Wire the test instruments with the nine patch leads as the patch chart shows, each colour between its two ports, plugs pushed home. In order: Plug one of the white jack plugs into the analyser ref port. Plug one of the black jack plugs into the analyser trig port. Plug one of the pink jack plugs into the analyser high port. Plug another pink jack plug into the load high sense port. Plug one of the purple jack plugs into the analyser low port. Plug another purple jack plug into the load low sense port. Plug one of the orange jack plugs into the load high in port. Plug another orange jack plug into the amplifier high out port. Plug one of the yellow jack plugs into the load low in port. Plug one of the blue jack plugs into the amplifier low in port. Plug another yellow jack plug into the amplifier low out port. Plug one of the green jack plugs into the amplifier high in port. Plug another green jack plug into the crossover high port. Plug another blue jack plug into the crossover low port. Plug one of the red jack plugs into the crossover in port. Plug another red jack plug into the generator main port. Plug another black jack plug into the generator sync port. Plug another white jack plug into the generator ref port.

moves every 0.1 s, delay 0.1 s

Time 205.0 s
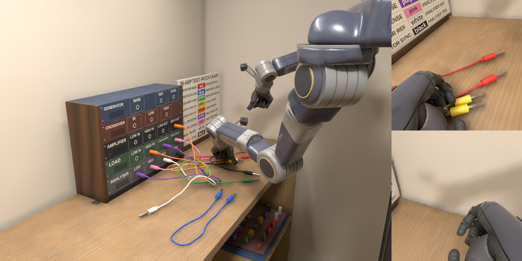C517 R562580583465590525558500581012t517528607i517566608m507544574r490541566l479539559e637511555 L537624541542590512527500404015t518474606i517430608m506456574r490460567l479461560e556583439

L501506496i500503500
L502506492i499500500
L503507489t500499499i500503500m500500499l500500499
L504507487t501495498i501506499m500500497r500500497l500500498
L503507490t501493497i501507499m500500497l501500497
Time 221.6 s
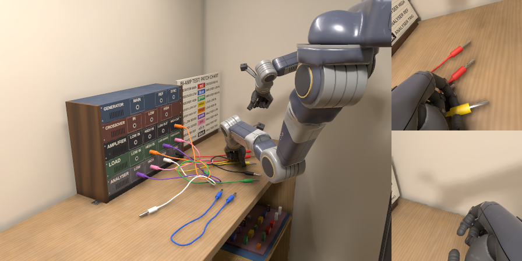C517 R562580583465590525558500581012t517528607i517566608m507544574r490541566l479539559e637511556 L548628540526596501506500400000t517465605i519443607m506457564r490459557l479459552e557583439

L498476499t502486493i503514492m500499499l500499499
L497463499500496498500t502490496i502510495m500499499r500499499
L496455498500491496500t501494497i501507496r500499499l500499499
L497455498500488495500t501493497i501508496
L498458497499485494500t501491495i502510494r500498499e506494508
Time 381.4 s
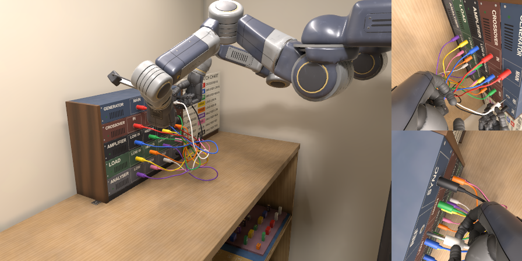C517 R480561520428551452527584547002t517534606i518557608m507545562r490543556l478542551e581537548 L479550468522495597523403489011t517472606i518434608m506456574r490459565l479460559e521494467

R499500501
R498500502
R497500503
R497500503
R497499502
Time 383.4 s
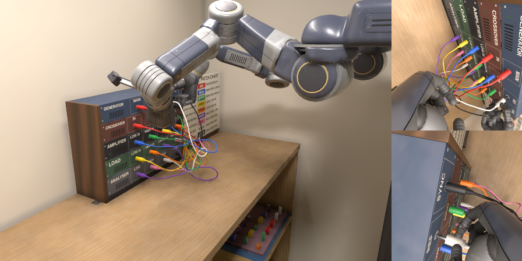C517 R475560523419547465528584547001t516535606i519558609m507545562r490543556l478542551e580537546 L479550468522495597523403489011t517472606i518434608m506456574r490459565l479460559e521494467

R497499504
R494498505501500500500
R492498506
R491498508
R489498508t505516492e495492495
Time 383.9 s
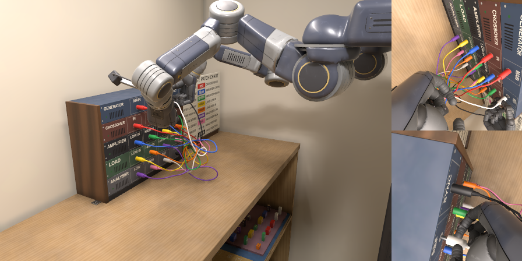C517 R473560524419547465528584547001t515536605i519558609m507545562r490543556l478542551e578536545 L479549468522494597523403489011t517472606i518434608m506456574r490459565l479460559e521494467

R489499508
R492499507
Rt504517491i503482488
hold
R494499505
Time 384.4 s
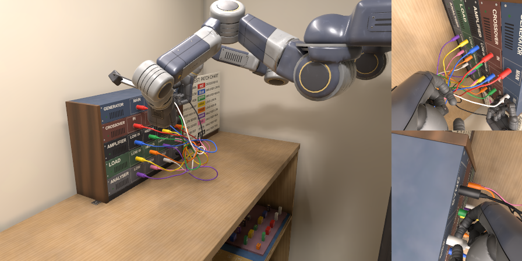C517 R471560526419547465528584547001t515536605i519558608m507545562r490543556l478542551e577535544 L479549468522494597523403489011t517472606i518434608m506456574r490459565l479460559e521494467

hold
R495499505 Lt501502500i500499499
R497499504 L504498499500497500500t500510501i499490499
R499499503t504515492i503483489 L510496497501493500500t498516507i498482508e509498507
R500499502t502507497i501492496 L516492495502489500500t498516513i498479516e514501512
Rt500499500i500500501 L522490493502486500500t499514514e517502514
Rt500498500i500502500 L522490493503487500500e516501513
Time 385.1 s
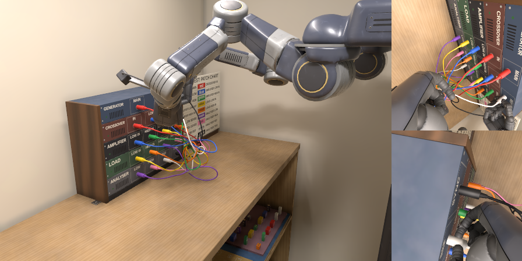C517 R471560526419547465528584547001t515535605i519558608m507545562r490543556l478542551e577535544 L482548467512493599524403490035t516486613i515416617m506456574r490459565l479460559e525494470

Rt500497502i500503500 L516492495502491500500t500504504i500500502e512500508
R507497501500499500500t500496501i500503499 L509495497501495500500e507500504
R518493500t501493501i499506499m500499504r500499502l500499501 L504498498t500501501
R526484497t502496500m500498507r500498506l501498506
R531475492t503499500i500502500m500498507r500499504l500499504 Lt500502500
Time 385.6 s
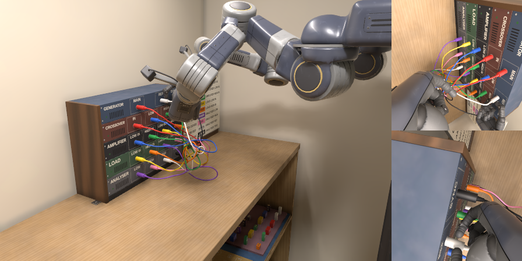C517 R473558527419547465527584548009t514530606i518563608m507544563r490543556l478541551e579535547 L489544465496491599525404492046t516494623i515411624m506456574r490459565l479460559e531494474

R533471488499500502500t501493500i499508499m499500506r501497504l500499503e514496515
R534473487497499504500t499486503i498515504m499501505r501498504l500500502e518499517
R534482492495499507500t498484510i497522515
R533494497493499511500t499483516i499514515r500500502
R531501500491499513500i500506509r499501503l501499503
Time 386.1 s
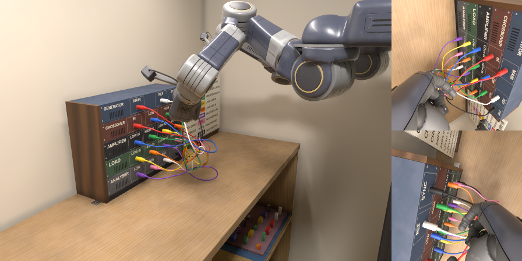C517 R491545521416540463521587544031t515516611i515581615m506543573r491539563l478540557e589537556 L489544464497490599525404492048t515496623i515411624m506456574r490459565l479460559e531494474

R530502501491498514500t500494506i500502502
R530502501492498514500l500500502e541538506
R530503500491498514500t500499500l500500501e542538500
R529503499491499513500t500499500m500500501
R527503499492499513500
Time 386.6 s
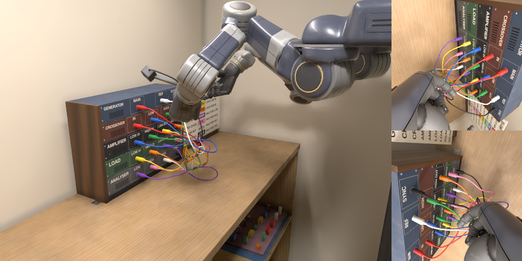C517 R507545522411510456496596529046t515505623i515589624m506544574r490540566l478539560e611558561 L489544465497491599525404492048t515496623i515411624m506456574r490459565l479460559e531494474

R522502500494499511500
R517501500496499508500
R510501499498499504500
hold
hold
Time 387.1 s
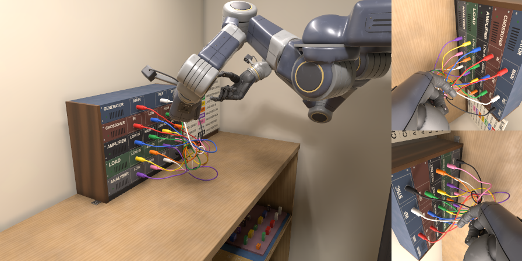C517 R518546522411489455479596519047t515504623i515589624m506544575r490540566l478539560e627573554 L489544465497491599526404492048t515496623i515411624m506456574r490459565l479460559e531494474

hold
hold
hold
L501499498
R500500498
hold
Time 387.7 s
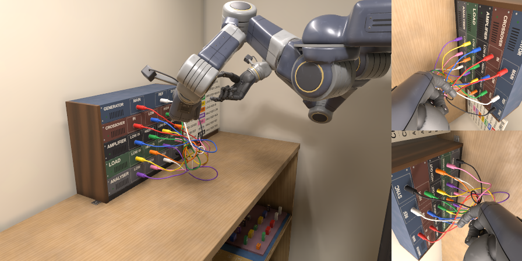C517 R518546522411490455479596519047t515504623i515589624m506544575r490540566l478539560e627573554 L489544464497491599525404492048t515496623i515411624m506456574r490459565l479460559e530494474

hold
R501499500
hold
hold
hold
hold
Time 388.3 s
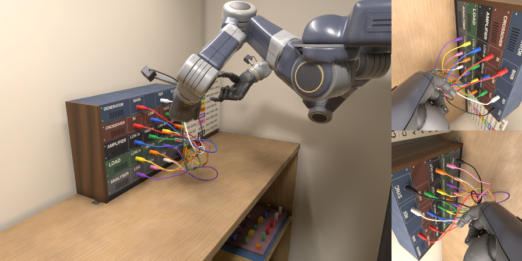C517 R518546522411490455479596519047t515504623i515589624m506544575r490540566l478539560e626573554 L489544464497491599525404492048t515496623i515411624m506456574r490459565l479460559e530494474

hold
hold
hold
hold
hold
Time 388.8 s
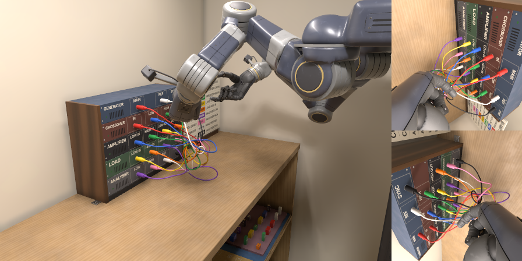C517 R518546522411490455479596519047t515504623i515589624m506544575r490540566l478539560e626573554 L489544464497491599525404492048t515496623i515411624m506456574r490459565l479460559e530494474

done
